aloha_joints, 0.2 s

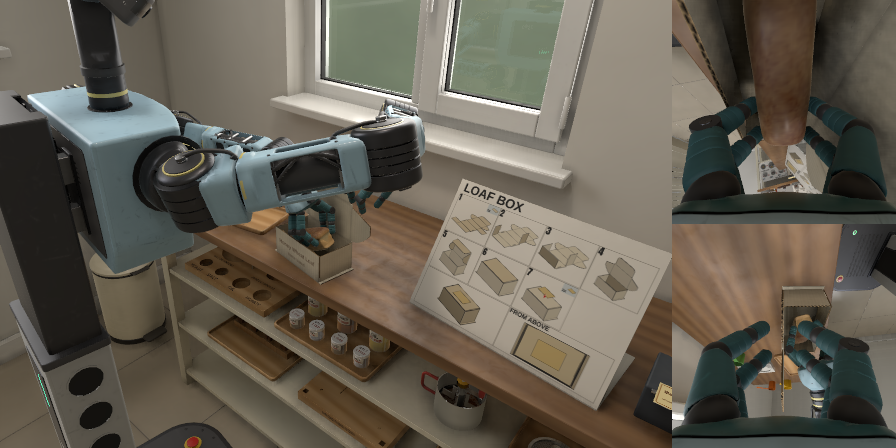R joints 107 43 -111 90 117 -67 -138, 523 -136 207, 1 34 -94, -100 3 0, 28, tips 18 -22 131, 19 22 131, -19 22 131, -19 -22 131. L joints 62 28 -80 101 60 -64 -107, 477 -28 85, 23 -40 -89, 97 6 22, 44, tips 19 29 131, 19 -31 131, -19 -29 130, -19 27 130. Torso joints 704. Base. Camera -220 -857 718, 59 65 -48, 75 -66 2
[1.086, 0.487, -1.395, 1.761, 1.048, -1.114, -1.875, 0.39, 0.019, 0.029, 0.131, 0.019, -0.031, 0.131, -0.019, -0.029, 0.130, -0.019, 0.027, 0.130, 1.872, 0.744, -1.938, 1.579, 2.048, -1.166, -2.405, 0.25, 0.018, -0.022, 0.131, 0.019, 0.022, 0.131, -0.019, 0.022, 0.131, -0.019, -0.022, 0.131, 0.704, 0.000, 0.000, 0.000]

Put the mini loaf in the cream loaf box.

[1.087, 0.486, -1.395, 1.761, 1.048, -1.116, -1.874, 0.39, 0.019, 0.030, 0.131, 0.019, -0.032, 0.131, -0.019, -0.030, 0.130, -0.019, 0.028, 0.130, 1.872, 0.745, -1.938, 1.579, 2.048, -1.166, -2.405, 0.26, 0.018, -0.022, 0.131, 0.019, 0.023, 0.131, -0.019, 0.022, 0.131, -0.019, -0.021, 0.131, 0.704, 0.000, 0.000, 0.000]
